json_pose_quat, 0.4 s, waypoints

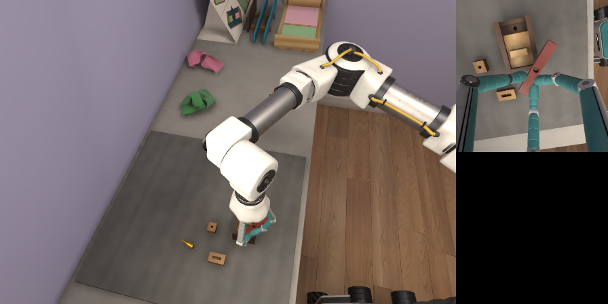R 553 -130 101, -1 -1 -100, -65 76 0, 9, tips 0 -15 199, 5 7 197, -6 7 197. Camera 548 173 846, 9 -59 -80, -99 -10 -3
{"arm": {"position": [0.553, -0.130, 0.101], "rotation": [0.005, 0.349, -0.937, 0.002], "gripper": 0.009, "thumb": [0.000, -0.015, 0.199], "index": [0.005, 0.007, 0.197], "middle": [-0.006, 0.007, 0.197]}}

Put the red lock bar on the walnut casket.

{"arm": {"position": [0.637, -0.188, 0.098], "rotation": [0.003, 0.095, -0.995, 0.007], "gripper": 0.000, "thumb": [0.000, -0.003, 0.195], "index": [-0.001, -0.001, 0.194], "middle": [-0.001, 0.000, 0.194]}}
